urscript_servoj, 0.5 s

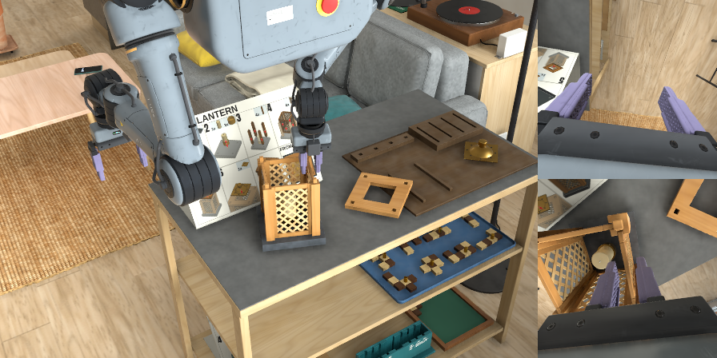R joints 49 37 -123 115 -43 -60 -3, 171 -173 1019, 14 -5 -99, -37 -93 -1, 27. L joints -27 -2 6 127 4 -100 -10, 275 280 1131, 0 0 -100, 0 100 0, 94. Torso joints 782. Base. Camera -991 533 1966, 72 -36 -59, -48 -87 -5
servoj([0.8582, 0.6403, -2.1394, 2.0129, -0.7459, -1.0528, -0.0566]) # right
rq_move(183) # right
servoj([-0.4634, -0.0377, 0.1008, 2.2117, 0.0684, -1.7473, -0.1743]) # left
rq_move(0) # left
set_torso([0.782])
set_base([0.000, 0.000, 0.0000])

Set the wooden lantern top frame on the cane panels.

servoj([0.9056, 0.8396, -2.1349, 2.1873, -0.7814, -1.0664, -0.0182]) # right
rq_move(152) # right
servoj([-0.4638, -0.0368, 0.0999, 2.2120, 0.0683, -1.7475, -0.1730]) # left
set_base([0.000, 0.000, 0.0004])
